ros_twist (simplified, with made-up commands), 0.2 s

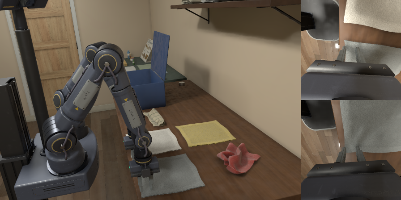R 352 -256 30, 0 0 -100, 100 -1 0, 30. L 357 -41 31, 0 0 -100, 100 0 0, 30. Base. Camera 231 -1137 711, 18 93 -33, 97 -21 -8

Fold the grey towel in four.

right_twist: {linear: {x: 0.001, y: -0.005, z: -0.035}, angular: {x: 0.00, y: 0.00, z: 0.00}}
right_gripper: {position: 0.030}
left_twist: {linear: {x: 0.000, y: -0.002, z: -0.035}, angular: {x: 0.00, y: 0.00, z: 0.00}}
left_gripper: {position: 0.030}
cmd_vel: {linear: {x: 0.000, y: 0.000}, angular: {z: 0.00}}
